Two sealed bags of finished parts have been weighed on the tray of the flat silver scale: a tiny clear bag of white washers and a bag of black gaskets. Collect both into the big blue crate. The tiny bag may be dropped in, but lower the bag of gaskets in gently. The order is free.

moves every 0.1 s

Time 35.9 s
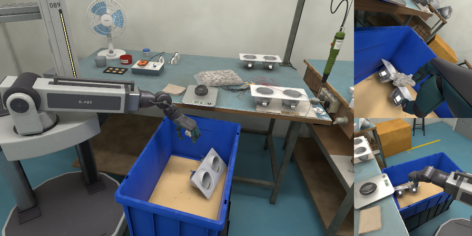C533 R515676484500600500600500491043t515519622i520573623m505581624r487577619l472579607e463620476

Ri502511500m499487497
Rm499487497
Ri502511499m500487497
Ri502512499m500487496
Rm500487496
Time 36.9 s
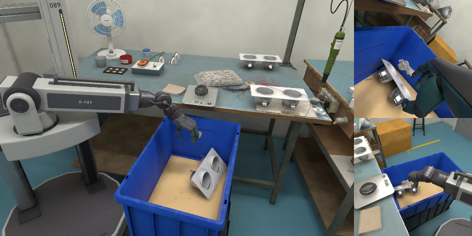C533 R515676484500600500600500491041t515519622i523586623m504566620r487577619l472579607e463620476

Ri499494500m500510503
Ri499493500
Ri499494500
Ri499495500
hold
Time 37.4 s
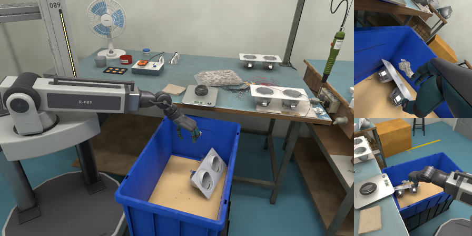C533 R515676484500600500600500491042t515519622i521578623m504575623r487577619l472579607e463620476

Ri500497500
hold
Ri500499500
hold
Ri500500499
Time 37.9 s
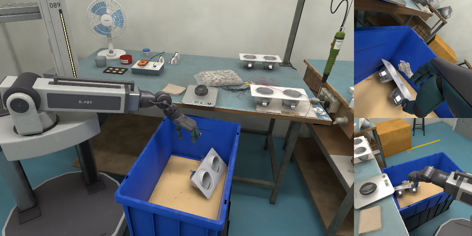C533 R515676484500600500600500491041t515519622i521575623m504575623r487577619l472579607e463620476

hold
hold
Rm500501500
Ri500500501
hold
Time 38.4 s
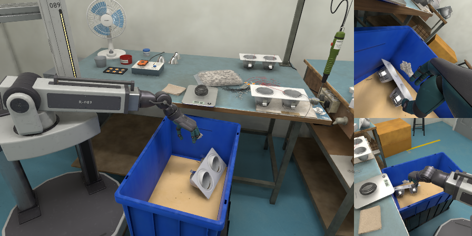C533 R515676484500600500600500491042t515519622i521576623m504576623r487577619l472579607e463620476

hold
hold
hold
hold
Ri499500499
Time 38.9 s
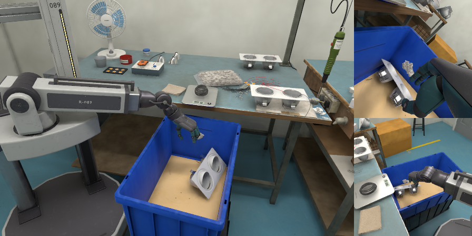C533 R515676484500600500600500491042t515519622i521576623m504576623r487577619l472579607e463620476

hold
hold
hold
hold
hold
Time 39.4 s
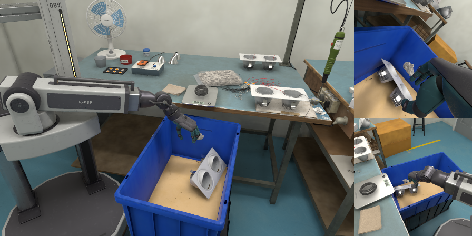C533 R515676484500600500600500491042t515519622i521577623m504576622r487577619l472579607e463620476

hold
Ri499498501
Rm501500501
hold
hold
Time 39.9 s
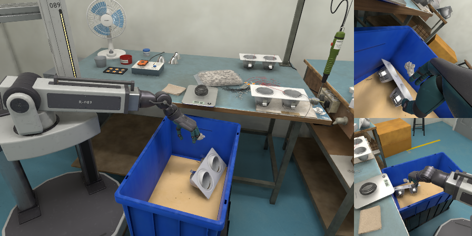C533 R515676484500600500600500491042t515519622i522575624m503578624r487577619l472579607e463620476

hold
Ri499501499
Ri498499499m502499499
hold
Rm502500499
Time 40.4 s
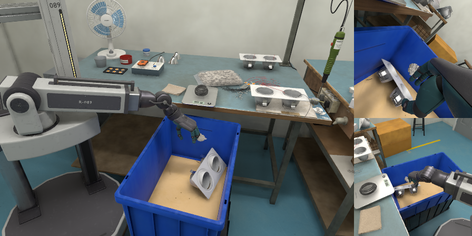C533 R515676484500600500600500491042t515519622i522576623m503577623r487577619l472579607e463620476

Ri498499500
hold
Rm501497499
Ri498501500
Ri499502500
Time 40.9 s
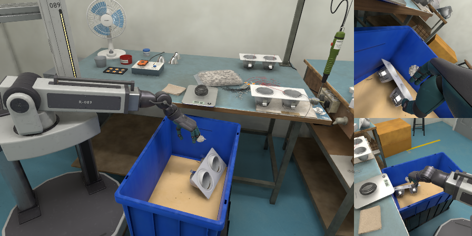C533 R515676484500600500600500491041t515519622i520574623m504576623r487577619l472579607e463620476

hold
Ri499502500
hold
Ri499502500m501499500
hold
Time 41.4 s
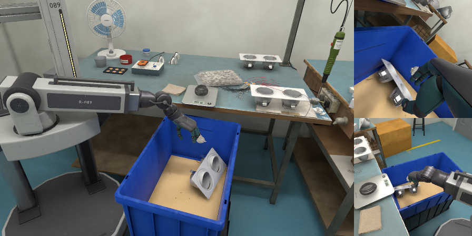C533 R515676484500600500600500491042t515519622i520576623m504575622r487577619l472579607e463620476

hold
Ri500501500m501500500
hold
Ri499500500
Ri499499500m500500501
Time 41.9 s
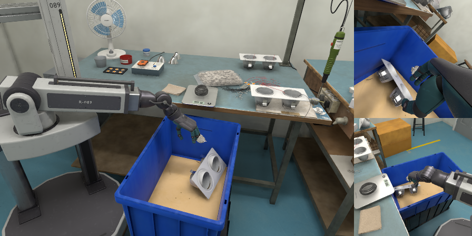C533 R515676484500600500600500491042t515519622i521578623m505575622r487577619l472579607e463620476

Rm500501501
Ri499498500
Ri500497500
Rm500503500
hold
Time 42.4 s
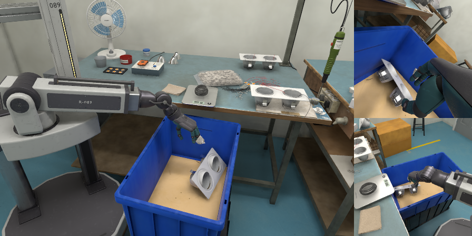C533 R515676484500600500600500491041t515519622i521577623m504575623r487577619l472579607e463620476

Ri499498500
Rm500503501
Ri499498500
hold
hold
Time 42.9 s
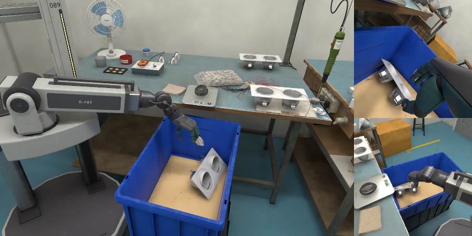C533 R515676484500600500600500491042t515519622i521577623m504576623r487577619l472579607e463620476

hold
hold
hold
Rm500503500
Ri499497500
